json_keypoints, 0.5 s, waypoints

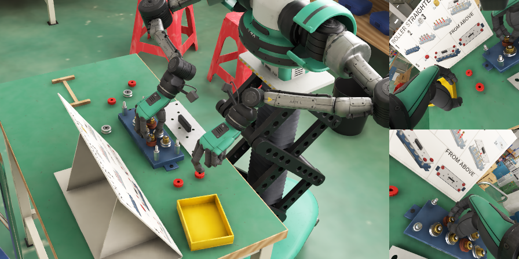R 487 51 56, 0 0 -100, 100 0 0, 11, tips 15 30 124, 24 56 125, 6 56 125, -10 40 64, -21 39 58. L 413 269 94, 0 0 -100, -100 1 0, 41, tips 15 -19 124, 23 -75 125, 6 -75 125, -10 -40 66, -21 -39 59. Base. Camera 997 1161 1053, -40 -67 -62, -88 48 5
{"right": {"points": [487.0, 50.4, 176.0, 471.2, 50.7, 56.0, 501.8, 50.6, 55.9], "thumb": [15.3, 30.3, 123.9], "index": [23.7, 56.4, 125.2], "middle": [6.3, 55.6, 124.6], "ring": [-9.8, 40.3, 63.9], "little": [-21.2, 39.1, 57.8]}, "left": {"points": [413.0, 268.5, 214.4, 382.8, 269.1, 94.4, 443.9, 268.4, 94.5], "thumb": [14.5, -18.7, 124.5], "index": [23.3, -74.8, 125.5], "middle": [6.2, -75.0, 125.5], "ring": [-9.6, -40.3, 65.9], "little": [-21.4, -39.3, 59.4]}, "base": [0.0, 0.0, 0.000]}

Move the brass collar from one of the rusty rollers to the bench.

{"right": {"points": [486.6, 44.5, 215.3, 476.2, 44.8, 95.3, 496.2, 44.9, 95.2], "thumb": [15.9, 37.7, 122.4], "index": [22.6, 51.6, 123.7], "middle": [6.2, 53.2, 123.4], "ring": [-9.8, 40.2, 59.6], "little": [-20.7, 39.8, 53.7]}, "left": {"points": [413.5, 267.5, 214.8, 383.0, 268.1, 94.7, 444.6, 267.4, 94.9], "thumb": [14.6, -18.9, 124.4], "index": [23.2, -74.9, 125.4], "middle": [6.1, -75.5, 125.4], "ring": [-9.7, -40.4, 66.1], "little": [-21.2, -39.2, 59.5]}, "base": [0.0, -0.1, 0.000]}
